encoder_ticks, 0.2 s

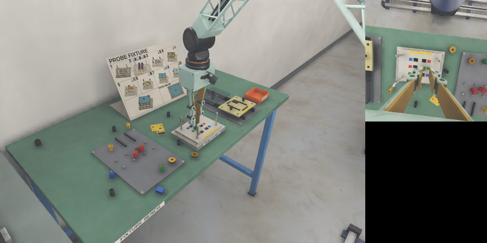R joints 12 46 93 0 41 -11, 854 -169 90, 1 0 -100, 2 100 0, 21. Torso joints 155. Base. Camera 277 534 710, 55 -60 -57, -73 -68 1
2181,2569,3109,2051,2511,1924,21,155,0,0,2048

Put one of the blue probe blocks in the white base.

2149,2566,3102,2050,2528,1996,30,155,0,0,2048
